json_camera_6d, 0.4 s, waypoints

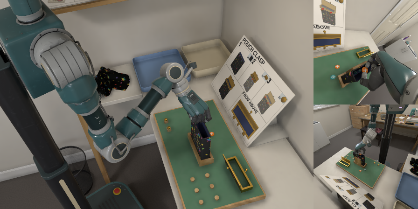R 157 59 1141, 9 69 72, 75 43 -50, 8, tips 18 30 107, 18 62 108, 7 44 64, -10 41 58, -22 41 53. Base. Camera 1066, -9 -69 -72
{"arm": {"position": [0.157, 0.059, 1.141], "rotation": [0.656, -0.582, 0.480, 0.749, 0.430, -0.503], "gripper": 0.008, "thumb": [0.018, 0.030, 0.107], "index": [0.018, 0.062, 0.108], "middle": [0.007, 0.044, 0.064], "ring": [-0.010, 0.041, 0.058], "little": [-0.022, 0.041, 0.053]}, "base": [0.000, 0.000, 0.000]}

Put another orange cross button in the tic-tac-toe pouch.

{"arm": {"position": [0.157, 0.060, 1.143], "rotation": [0.658, -0.582, 0.477, 0.748, 0.432, -0.504], "gripper": 0.007, "thumb": [0.018, 0.030, 0.106], "index": [0.018, 0.061, 0.107], "middle": [0.007, 0.045, 0.064], "ring": [-0.010, 0.041, 0.058], "little": [-0.021, 0.041, 0.053]}, "base": [0.000, 0.000, 0.000]}
